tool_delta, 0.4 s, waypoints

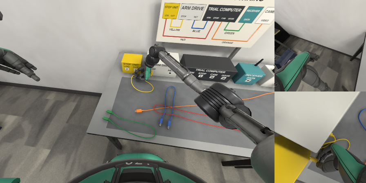R -12 485 495, -84 51 19, 49 86 -16, 1, tips 14 38 125, 23 57 125, 7 51 126, -10 40 61, -21 40 54. L -404 287 302, 32 95 4, 70 -21 -69, 96, tips 15 12 123, 21 -106 124, 4 -106 125, -13 -107 122, -28 -104 102. Base. Head 0 49. Camera 527, 0 80 59, 100 0 0

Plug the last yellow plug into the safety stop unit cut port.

R514498501500500500499t506537481i498483492m498482489r500501496l500500498 L500499500t500500500 B500500500 E500500
